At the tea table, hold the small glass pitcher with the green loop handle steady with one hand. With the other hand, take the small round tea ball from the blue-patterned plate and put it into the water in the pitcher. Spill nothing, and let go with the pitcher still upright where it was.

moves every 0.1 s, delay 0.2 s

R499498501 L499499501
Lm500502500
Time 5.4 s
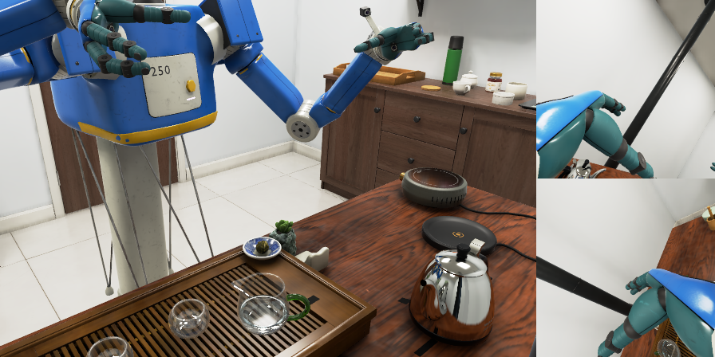C523 R469507390596510475473534410096t515488623i521606624m504606625e357527408 L557516467440507420424528559096t515512623i521394624m504394625e528581561

Li498500500m500519499
Li496500500m500544485
Li495500500m501556462
Lm502543456
Li498500500m502519468
hold
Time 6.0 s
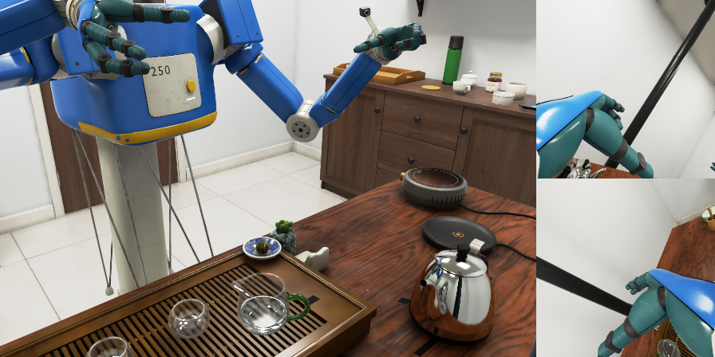C523 R469507390596510475473534410096t515488623i521606624m504606625e357527408 L557516467440507420424528559074t515512623i517395624m505452592e528581561

Lm500501493
R500499502 Lt500499500i499501500m500500495
R501507497499499501500 L493506499501500499500t500489501i499511501
R504520489498496502500 L483518495504500499500t500486501
R504533484496493504500 L475529491507499498500t500485501i500515501
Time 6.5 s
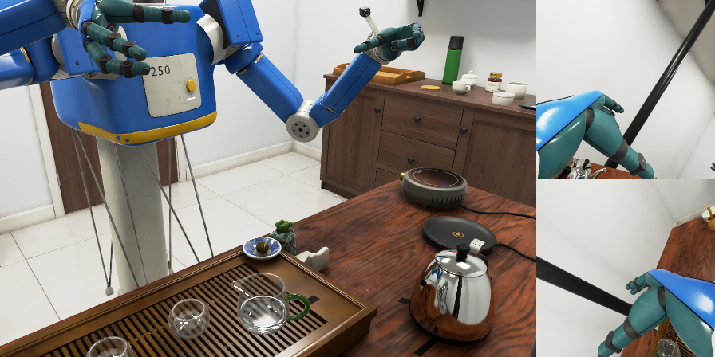C523 R470509389596511476473533409096t515488623i521606624m504606625e357528408 L556517466440508420424528559067t515509624i515398625m506456575e527581561

R502541482495491506500 L470535490509499497500t500487500i500513500
R498545486494490507500 L469538491511500497500t500487500i500513500
R495546491493488507500 L471540492513500496500t500487500i500512500
R494545495493487508500e479509520 L473542492514499496500t500488500i500512500
R494543498493487508500e483499516 L474542492515499496500t500490500i500507500
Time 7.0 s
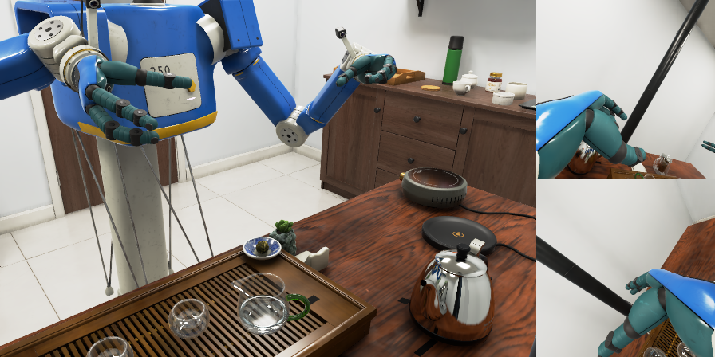C523 R471532382598520491487522403096t515488623i521606624m504606625e348541417 L542538461442526423425520563035t515488624i515419625m506456575e520587567

R496542498493487508500 L474542492516499496500i500505500
R498542495492487509500e495500506 L475542492515499495500t500498500i500503500
R500544493493487509500e499510504 L476544492514499496500t500502500i500501500
R502546492493488508500e504511500 L476544491514499496500t500493498i501510498m500500498
R505546493493489507500e508511496 L476543489513499496500t500499500i500502500m500500499
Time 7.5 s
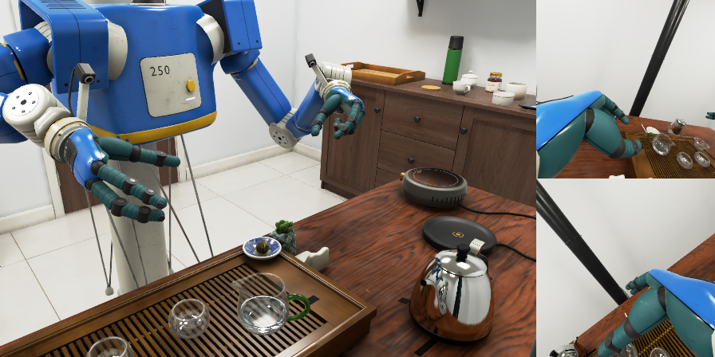C523 R469557380593535511509508401096t515488623i521606624m504606625e343543422 L528563456447550432424508565022t515479624i515428625m506456574e515590570

R508547496494490507500e512509492 L477543488511500497500t501491498i501509498m500500499
R512541498496492506500e515512491 L479540487508500498500t500502501i499496501m500500501
R515533501497495504500e517523496 L482533487505500499500
R512521503e513523500 L488522491502500499500
R505508503e506512501
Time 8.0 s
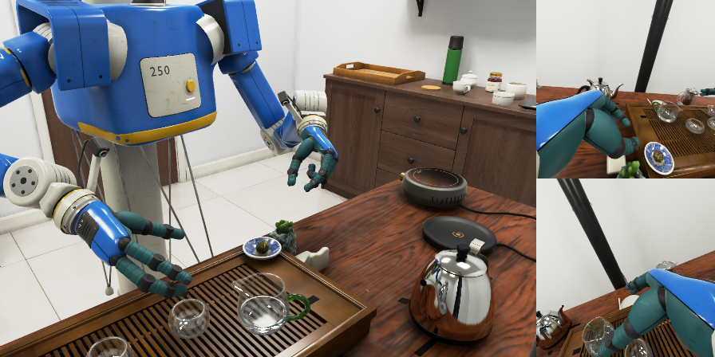C523 R474581377586546522525500403096t515488623i521606624m504606625e349551420 L516586449450564442424500565017t515475624i515431625m506456574e508594567

Re502503500
R500497502 L500498502
hold
hold
hold
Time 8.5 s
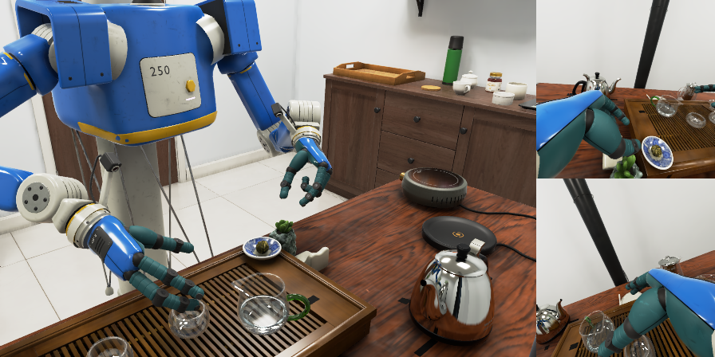C523 R475583378585547522525500403096t515488623i521606624m504606625e351554420 L515588448450564442424500565019t515477624i515429625m506456574e507595566

R499496502 L500497502
hold
hold
hold
R513509504
R526520508
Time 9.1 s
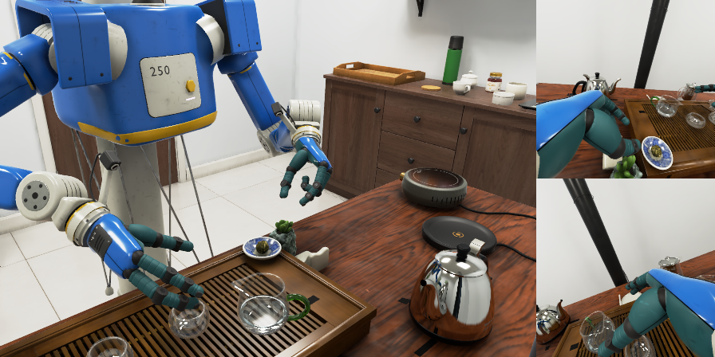C523 R475583378585547522525500403096t515488623i521606624m504606625e350554420 L515588448450564442424500565019t515477624i515429625m506456574e507595566

R533527510e532547509
R536530511e537551515
R533529511e536545517
R528525510e531532514
R521520507e524523512
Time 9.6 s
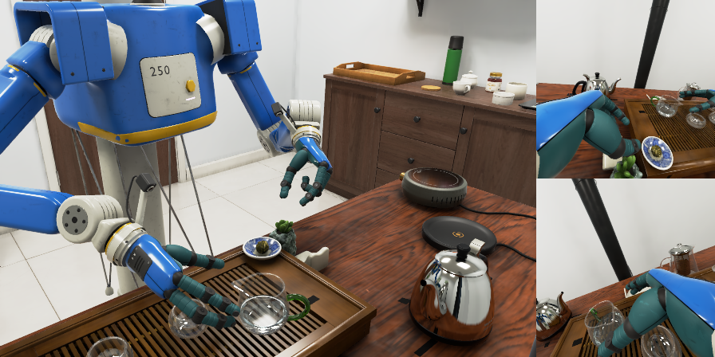C523 R490596382585547523525500403096t515488623i521606624m504606625e367576425 L515588448450565442424500565019t515477624i515429625m506456574e507595566

R514513505e518518511
R506506503e510511508
Re504504503
hold
hold
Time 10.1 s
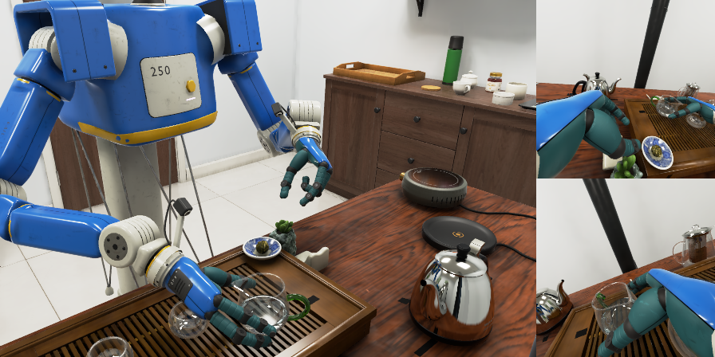C523 R499604384585547522525500403096t515488623i521606624m504606625e374584430 L515588448450564442424500565019t515477624i515429625m506456574e507595566

R500499501t500504501i500495501m500495500 L490508494
R499499501 L479518486
R499499501i500493501m500495500 L474525480
Rt500507500i500494500m500495500 L475527479
Rt500506500i500495500m500495500 L480526482
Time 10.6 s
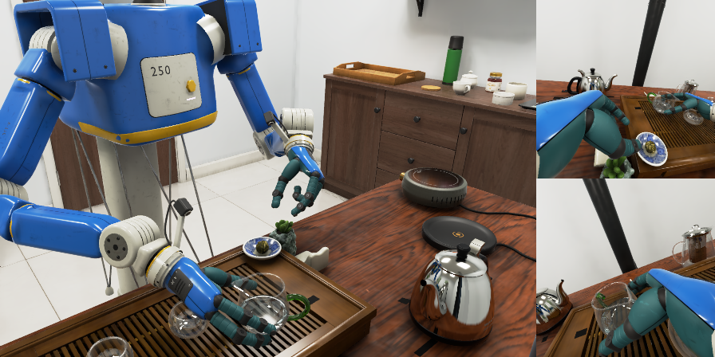C523 R498604385585547522525500403094t515492624i521600625m504602625e374584430 L508595443450564442424500565019t515477624i515429625m506456574e501598563

Rt500505500i500496500m500495500 L485522486
Rt500505500i500495500m500495500 L490517490
Rt500506500i500495500m500495500 L493511494e498500497
Rt500506500i500496500m500495500 L496505498e502499499
Rt500501500i500495500m500495500 Le502500499
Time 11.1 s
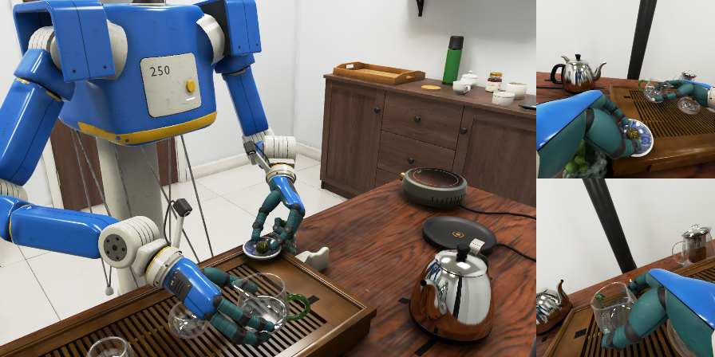C523 R498605384585547522525500403077t515500624i521591625m504594625e374584430 L501606435450564442424500565019t515477624i515429625m506456574e495600559

Ri500501500m500495500
Rm500495500
Ri500501500m500499500 Lt500494500i500505500
Rt500506501i500496500
Rt500510501i500493500m500498500 L500499501500499500500t500494500i500506500
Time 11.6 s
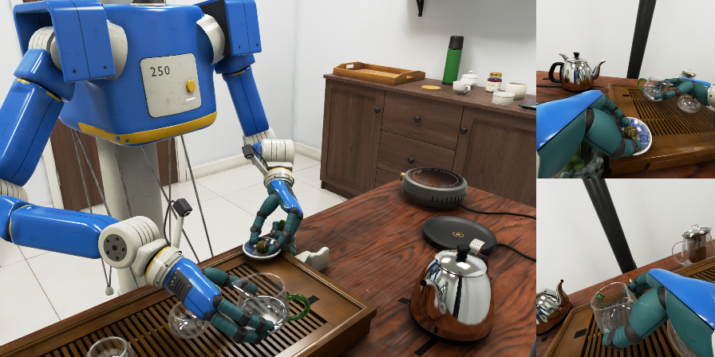C523 R498605384585547522525500403075t515500624i521592625m504589625e374584430 L500607435450564442424500565018t515476625i515430626m506456574e495600559

Rt500513501i500492501m500496500 Lt499495500i500506500
L500499501t499496500i500506500
Ri500493500 L501499501t500498499i500503499
Lt501494498i501506498m500500498
L500500501i501506498m500500497
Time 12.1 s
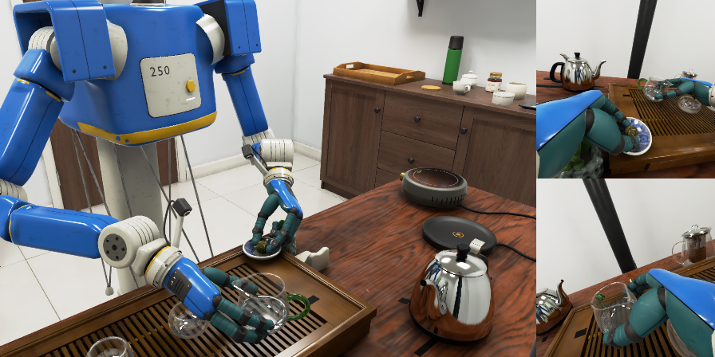C523 R498604385585547522525500403072t515502625i521590626m504589625e374584430 L500607435451565442423500564010t515471625i515435626m506456574e495600559

Lt500492498i501507498
Lm500500497
Lm500500497
L500498501m500500497
L500491500
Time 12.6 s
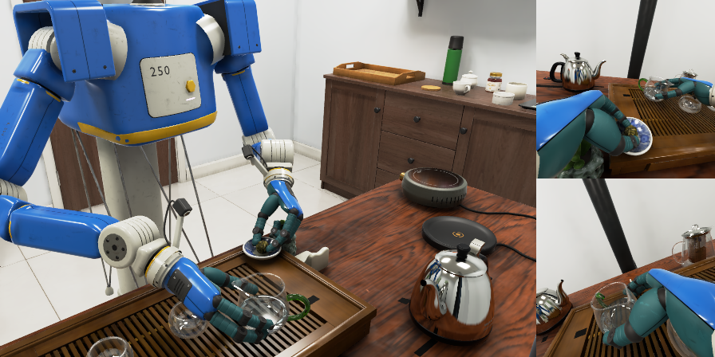C523 R498605385585547522525500403072t515502625i521590625m504589625e374584430 L500607435451565442423500564010t516471624i515436625m506456570e495600559

L500482498m500500497
L501472491e513494484
L501467483e525488477
L502466473t501493498m500499498e533482468
L502470466501500500500e533477461
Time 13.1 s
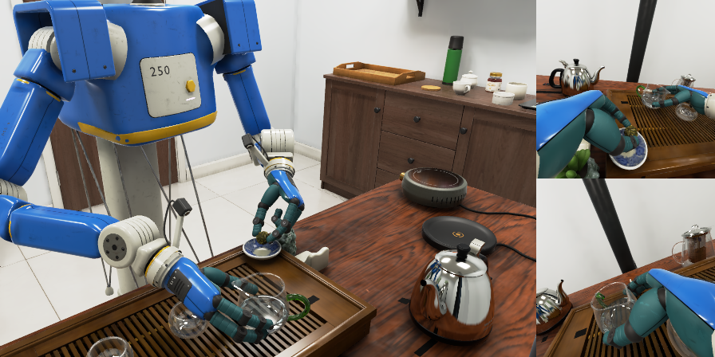C523 R498604385585547522525500403072t515502625i521590625m504589625e374584430 L501597430451564441423500564010t515471624i515436625m507456566e501597553

L502475460501500499500e532472457
L502481456501500499500e529469457
L502487455e527464458
L502492454500500499500e524461459
L502498456500500499500e514464461
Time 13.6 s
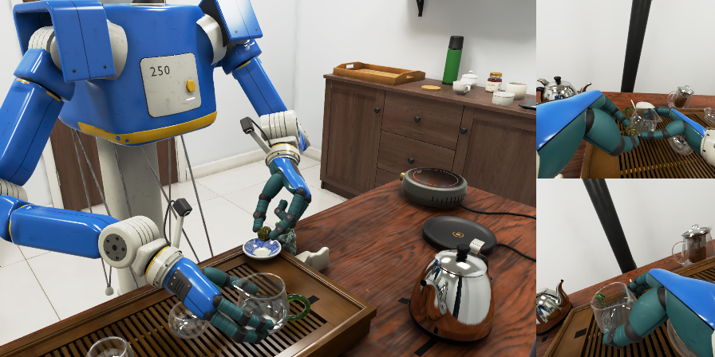C523 R498604384585547522525500403072t515502625i521590625m504589625e374584430 L502586408451566443424499565010t515471624i515436625m507455565e517582531

L501504461e499476466
L500509469
L498513477
L498513486
L498511494
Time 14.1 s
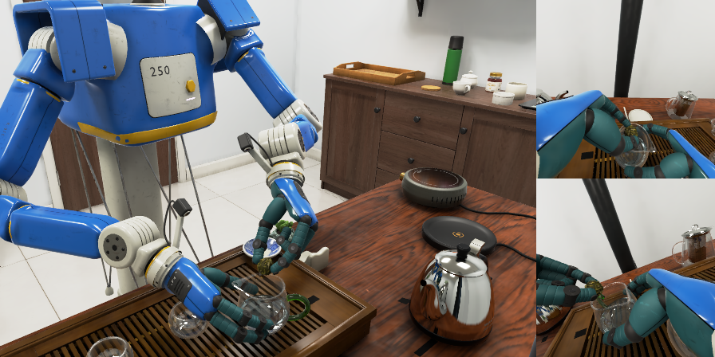C523 R498605384585547522525500403072t515502625i521590625m504589625e374584430 L502589388452567443424499565010t515470624i515436625m507455565e518570514

hold
L500501501
hold
hold
Lt501495499i501505499
Lt500498500i500502500
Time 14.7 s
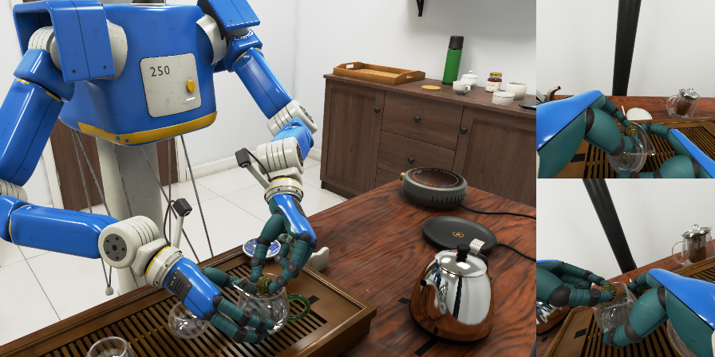C523 R498605384585547522525500403072t515502625i521590625m504589625e374584430 L502593386452567443424500565010t515471624i515436625m507455565e516570512

Lt500501500i500499500
Lt500503500i500497500
Lt500503500
Li500498500
Li500498500m500500502
Lm500499504
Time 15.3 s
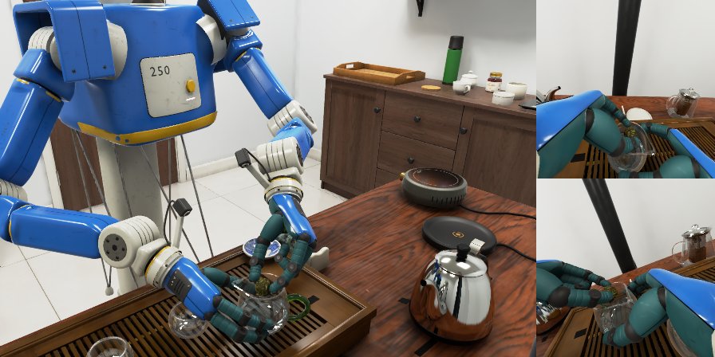C523 R498605384585547522525500403072t515502625i521590625m504589625e374584430 L502593386452567443424500565015t515473624i515433626m507455565e516570512

Lt500501500m500501506
Lm500500504
hold
Lm500500502
hold
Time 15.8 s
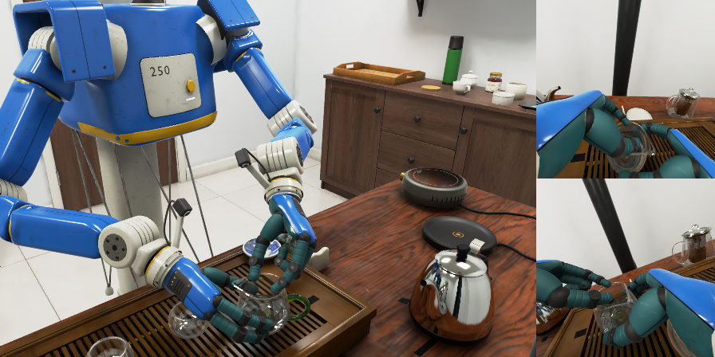C523 R498605384585547522525500403072t515502625i521590625m504589625e374584430 L502593386452567443424500565016t515474624i515431626m507455570e516570512

Rt500508500i499495500m500497499 L500498502
Rt500503500i500498500m500499500 L501493503m500500502
Rt500499500i500501500m500501500 L504486506
Rt500497500i500503500m500503500 L507480510
R498497501t500495500i500505500m500505500 L510476513499500501500m500501501
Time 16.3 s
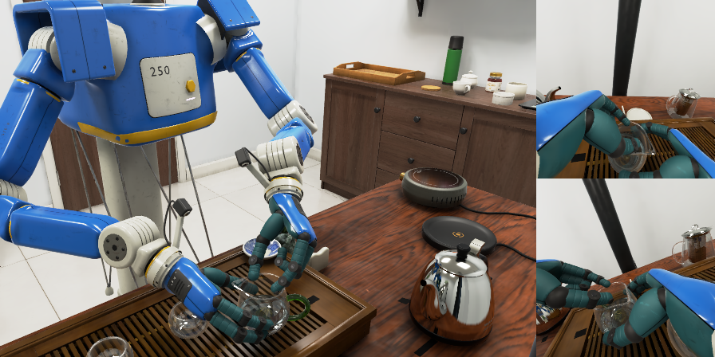C523 R498605384585547522525500403073t515501624i521590625m504589625e374584430 L502591386452567443424500565016t515475624i515431626m507456573e517570513

R492491500t500487498i500513500m500517500 L515474518498500502500
R485483498i500510500m500515500 L518475522497500503500e519498519
R475474495t500492499i500507499 L519477524496500503500e519499522
R468467493i500503499 L519479525496500503500
R463464492i500503499 L517483522497501503500
